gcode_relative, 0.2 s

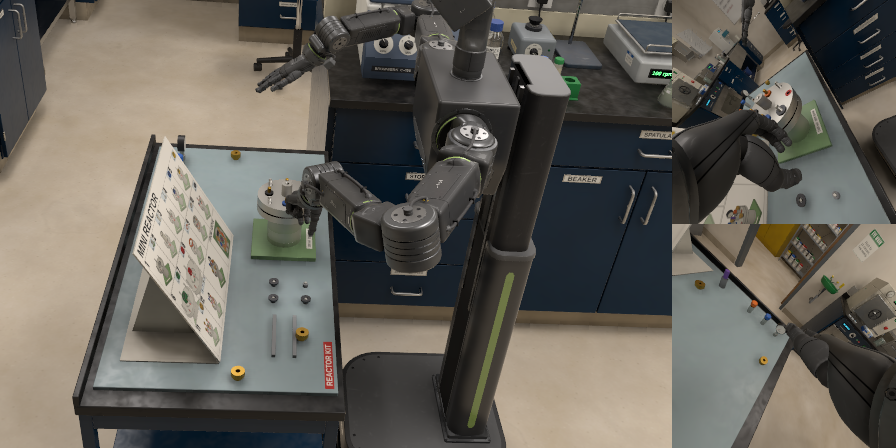R 407 -370 209, 0 -1 -100, 100 1 0, 24, tips 46 87 62, 23 120 82, 4 126 89, -15 122 82, -33 103 72. L 368 130 154, 0 0 -100, -33 94 0, 30, tips 12 -18 104, 20 -61 105, 6 -60 105, -9 -34 55, -18 -33 50. Base. Camera 451 1534 1146, -8 -82 -57, -100 4 8

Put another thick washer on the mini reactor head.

T1 G91 G1 X0.0 Y0.0 Z0.0 A0.0 B0.0 C0.0 S22.5
T1 M100 (middle) 0.0 -1.5 1.6
T2 G91 G1 X-2.3 Y27.2 Z-32.9 A-0.2 B0.0 C7.1 S30.2
